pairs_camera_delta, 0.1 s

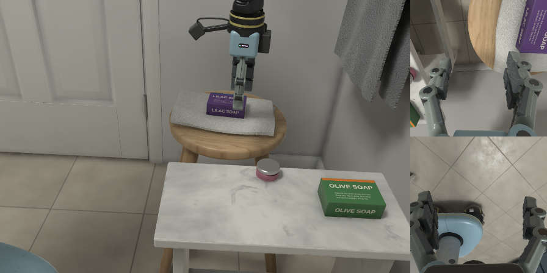R -270 345 -32, -4 83 56, -73 36 -58, 104. L 71 -82 809, -3 83 56, 15 -55 82, 70. Camera 955, 4 -83 -56

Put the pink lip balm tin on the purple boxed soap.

R: position x=+0 y=+0 z=+0 | L: position x=+6 y=+22 z=-47 rotation rx=-0.4 ry=-0.1 rz=+0.1
